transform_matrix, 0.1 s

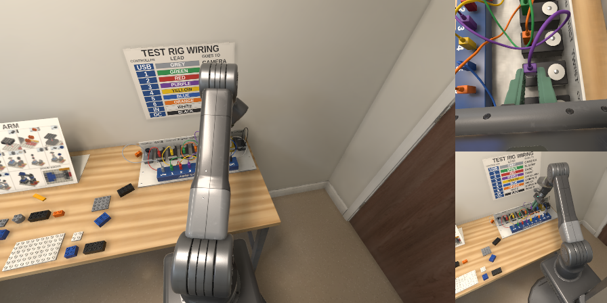R 670 -87 87, 1 63 -78, 100 -1 0, 16. Base. Head -12 44. Camera -87 -18 755, 70 -15 -70, -21 -98 0
matrix: 0.004 1.000 0.006 0.670 0.779 -0.007 0.626 -0.087 0.627 0.002 -0.779 0.087; gripper: 0.016
base: 0.000 0.000 0.000
head: -0.209 0.769

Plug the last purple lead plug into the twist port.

matrix: 0.005 1.000 0.006 0.669 0.779 -0.008 0.627 -0.086 0.627 0.002 -0.779 0.082; gripper: 0.000
head: -0.207 0.767
